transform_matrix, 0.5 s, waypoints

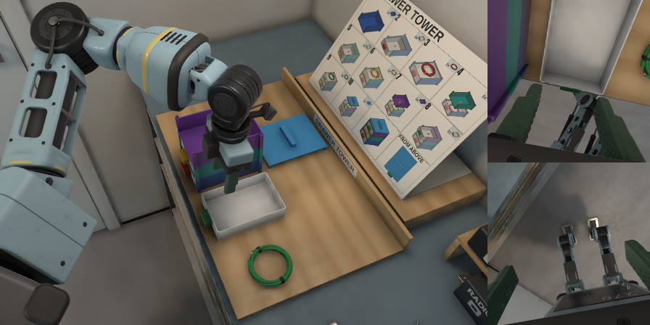R 364 33 1188, 0 0 -100, 0 -100 0, 110. L 305 505 985, -11 -8 -99, 60 -80 -1, 54. Camera 466 34 1644, -16 61 -78, 97 25 0
right matrix: 1.000 0.000 0.001 0.364 0.000 -1.000 0.000 0.033 0.001 0.000 -1.000 1.188; gripper: 0.110
left matrix: 0.790 0.604 -0.110 0.305 0.599 -0.797 -0.075 0.505 -0.133 -0.006 -0.991 0.985; gripper: 0.054

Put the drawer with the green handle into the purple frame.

left matrix: 0.780 0.604 -0.165 0.307 0.591 -0.797 -0.124 0.492 -0.207 -0.001 -0.978 0.923; gripper: 0.066
